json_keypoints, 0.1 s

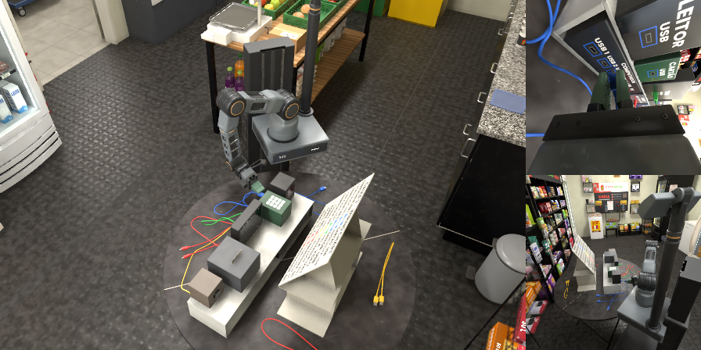R 311 -204 92, 90 35 -24, 30 -10 95, 12. Base. Camera 1545 -642 1535, -66 24 -72, 33 94 1
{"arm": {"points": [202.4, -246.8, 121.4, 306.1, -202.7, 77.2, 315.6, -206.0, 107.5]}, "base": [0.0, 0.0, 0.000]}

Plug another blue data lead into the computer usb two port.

{"arm": {"points": [207.3, -238.3, 95.6, 319.2, -204.5, 66.3, 323.0, -206.3, 86.2]}, "base": [-0.1, 0.0, 0.000]}
